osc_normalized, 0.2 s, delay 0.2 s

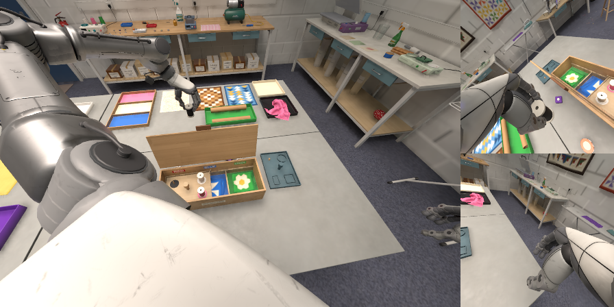R 546 -369 345, 4 25 -97, 98 -17 0, 49, tips 13 18 134, 25 83 135, 7 84 135, -11 84 131. L 500 557 386, -2 5 -100, -55 83 6, 26, tips 15 -30 134, 26 -73 135, 7 -71 135, -11 -66 131. Base. Head 36 53. Camera 116 45 832, 49 35 -80, 58 -81 0

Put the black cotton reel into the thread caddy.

[0.000, 0.000, 0.000, 0.000, 0.000, 0.000, 0.06, 0.000, 0.000, 0.000, 0.000, 0.000, 0.000, 0.000, 0.000, 0.000, 0.000, 0.000, 0.000, -0.206, -0.066, 0.000, -0.001, 0.004, 0.013, 0.80, 0.000, 0.000, 0.000, 0.000, 0.000, 0.000, 0.000, 0.000, 0.000, 0.000, 0.000, 0.000, 0.000, 0.000, 0.000, 0.000, 0.000]
